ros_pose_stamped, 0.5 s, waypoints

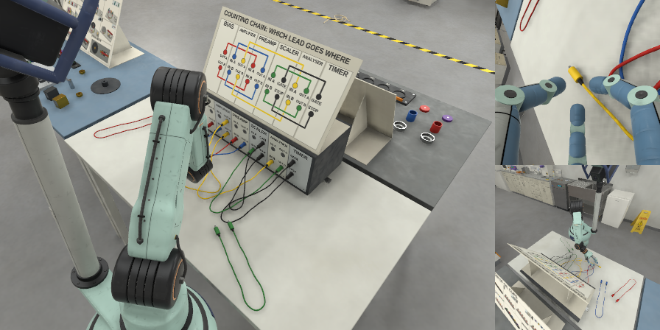R 300 426 47, 3 82 -57, -1 -57 -82, 31, tips 0 -23 146, 20 12 147, -20 12 147. Base. Camera -130 -355 925, 52 46 -72, 66 -75 0
pose: {position: {x: 0.3000, y: 0.4260, z: 0.0473}, orientation: {x: -0.886, y: 0.013, z: -0.010, w: 0.463}}
gripper: {position: 0.0305}
thumb: {thumb_x: 0.0000, thumb_y: -0.0231, thumb_z: 0.1464}
index: {index_x: 0.0203, index_y: 0.0117, index_z: 0.1467}
middle: {middle_x: -0.0201, middle_y: 0.0117, middle_z: 0.1469}
base: {forward: 0.0000, left: 0.0000, turn_left: 0.000}

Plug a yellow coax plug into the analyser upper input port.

pose: {position: {x: 0.2918, y: 0.4533, z: 0.0361}, orientation: {x: -0.913, y: 0.019, z: -0.006, w: 0.407}}
gripper: {position: 0.0090}
thumb: {thumb_x: 0.0000, thumb_y: -0.0187, thumb_z: 0.1453}
index: {index_x: 0.0137, index_y: 0.0084, index_z: 0.1444}
middle: {middle_x: -0.0135, middle_y: 0.0073, middle_z: 0.1446}
base: {forward: 0.0001, left: -0.0001, turn_left: 0.000}
